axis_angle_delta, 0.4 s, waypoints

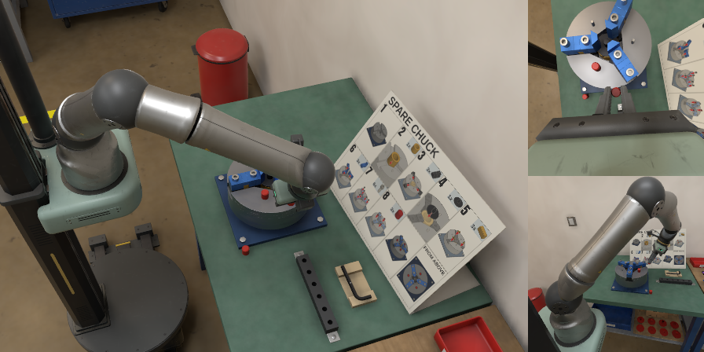R 455 -295 160, 1 43 -90, 100 -2 0, 17. Base. Camera 155 -967 1140, 21 59 -78, 95 -31 1

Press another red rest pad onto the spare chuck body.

position: 3.7 8.5 2.2; rotation: 0.80 0.49 0.34 0.3; gripper: 0.0
base: 0.0 0.0 0.0
